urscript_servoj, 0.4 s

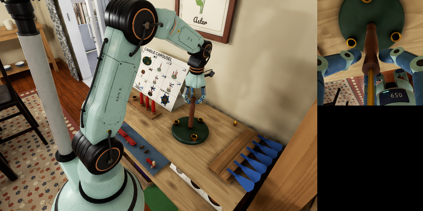R joints -2 16 101 1 57 136, 469 17 210, 0 1 -100, -70 -71 -1, 27, tips 0 -22 147, 18 11 146, -18 11 146. Torso joints 298. Base. Camera -120 -402 735, 52 59 -62, 74 -68 -2
servoj([-0.0292, 0.2769, 1.7632, 0.0115, 0.9905, 2.3749])
rq_move(207)
set_thumb([0.000, -0.022, 0.147])
set_index([0.018, 0.011, 0.146])
set_middle([-0.018, 0.011, 0.146])
set_torso([0.298])
set_base([0.000, 0.000, 0.0000])

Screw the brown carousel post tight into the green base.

servoj([-0.0271, 0.2747, 1.7651, 0.0144, 0.9878, 1.5145])
rq_move(206)
set_thumb([0.000, -0.021, 0.146])
set_index([0.019, 0.011, 0.146])
set_middle([-0.019, 0.011, 0.146])
